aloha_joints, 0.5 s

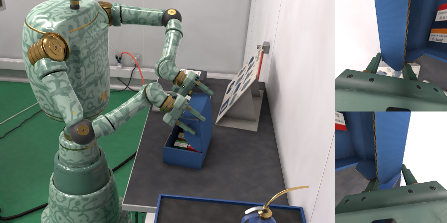R joints 40 26 -45 106 24 -83 -33, 594 -146 1051, 87 3 -50, 47 31 83, 53. L joints 95 19 -117 103 46 -89 33, 580 75 1055, 87 3 -49, -48 24 -84, 53. Torso joints 414. Base. Camera 864 -1486 1912, -24 83 -51, 96 29 3
[1.655, 0.339, -2.045, 1.796, 0.809, -1.550, 0.577, 0.48, 0.691, 0.449, -0.793, 1.856, 0.425, -1.455, -0.579, 0.49, 0.414, 0.000, 0.000, 0.000]

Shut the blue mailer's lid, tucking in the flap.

[1.521, 0.337, -2.093, 1.997, 0.802, -1.862, 0.838, 0.47, 0.449, 0.537, -0.833, 2.077, 0.267, -1.496, -0.455, 0.48, 0.413, 0.000, 0.000, 0.000]
